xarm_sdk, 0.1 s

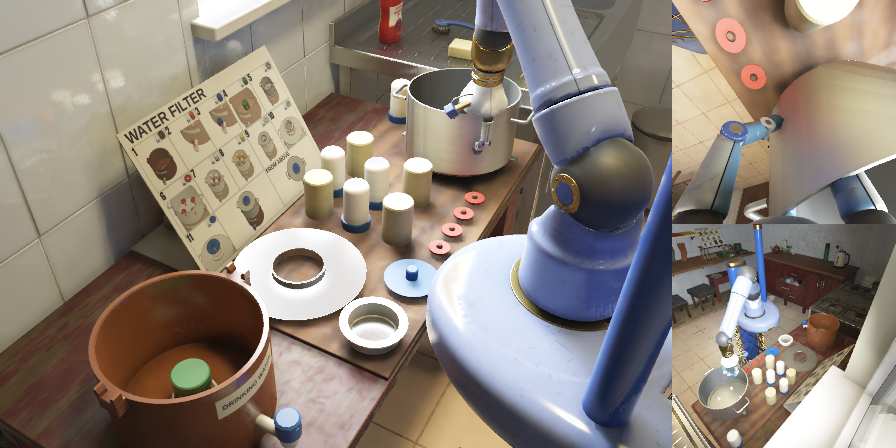R 427 -348 111, 5 -5 -100, 76 -64 7, 0, tips 0 -10 146, 5 2 146, -5 3 145. Base. Camera -144 671 805, 54 -57 -62, -73 -68 -1
arm.set_servo_cartesian([426.6, -347.6, 111.1, 176.2, 0.2, 49.9])
arm.set_gripper_position(0)
arm.move_thumb(0.0, -9.9, 145.9)
arm.move_index(4.5, 2.2, 146.0)
arm.move_middle(-5.4, 2.9, 145.3)
base.move(0.0, 0.0, 0.0)

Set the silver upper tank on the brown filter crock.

arm.set_servo_cartesian([426.7, -347.9, 113.8, 174.9, 0.2, 49.9])
arm.set_gripper_position(172)
arm.move_thumb(0.0, 13.0, 130.6)
arm.move_index(-25.4, -14.3, 119.1)
arm.move_middle(22.2, -13.1, 120.6)
base.move(0.0, 0.1, 0.0)
